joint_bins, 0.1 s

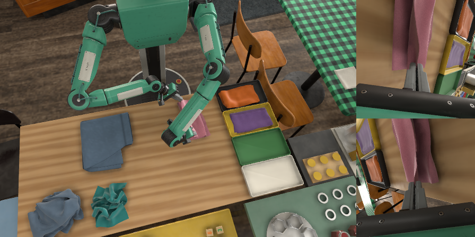R joints 65 30 -102 125 -149 45 117, 395 72 61, 21 67 -71, 0 -72 -69, 2. L joints 88 -4 -127 58 -82 102 -116, 620 93 52, -21 68 -71, 0 72 69, 2. Torso joints 656. Base. Camera 1040 -144 1293, -39 13 -91, 24 97 3

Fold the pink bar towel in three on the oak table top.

124 130 128 127 124 125 127 7 126 126 127 124 127 129 128 7 128 128 128 128
